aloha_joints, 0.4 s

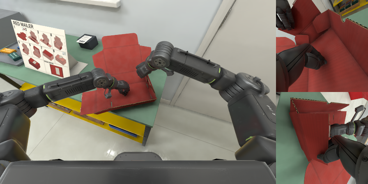R joints 71 33 -71 109 60 -73 -61, 540 -41 891, 75 -13 -65, -31 80 -51, 0, tips 13 32 104, 17 43 105, 4 43 105, -9 40 100, -23 40 91. L joints 63 46 -81 109 71 -48 -5, 473 78 773, 1 0 -100, -42 91 -1, 0, tips 11 -40 102, 18 -37 104, 5 -40 104, -10 -42 103, -23 -69 92. Torso joints 625. Base. Head 0 54. Camera 124 0 1285, 58 0 -81, 0 -100 0
[1.094, 0.810, -1.411, 1.895, 1.243, -0.842, -0.083, 0.00, 0.011, -0.040, 0.102, 0.018, -0.037, 0.104, 0.005, -0.040, 0.104, -0.010, -0.042, 0.103, -0.023, -0.069, 0.092, 1.238, 0.568, -1.237, 1.906, 1.055, -1.280, -1.070, 0.00, 0.013, 0.032, 0.104, 0.017, 0.043, 0.105, 0.004, 0.043, 0.105, -0.009, 0.040, 0.100, -0.023, 0.040, 0.091, 0.625, 0.000, 0.000, 0.000, -0.001, 0.949]

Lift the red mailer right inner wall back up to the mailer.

[1.082, 0.807, -1.419, 1.883, 1.241, -0.833, -0.092, 0.00, 0.018, -0.069, 0.083, 0.015, -0.022, 0.094, 0.004, -0.032, 0.100, -0.010, -0.042, 0.103, -0.023, -0.070, 0.092, 1.123, 0.721, -1.100, 1.894, 1.278, -1.052, -1.204, 0.06, 0.013, 0.028, 0.104, 0.017, 0.047, 0.105, 0.004, 0.047, 0.105, -0.009, 0.045, 0.100, -0.023, 0.045, 0.091, 0.624, 0.000, 0.000, 0.000, -0.003, 0.948]
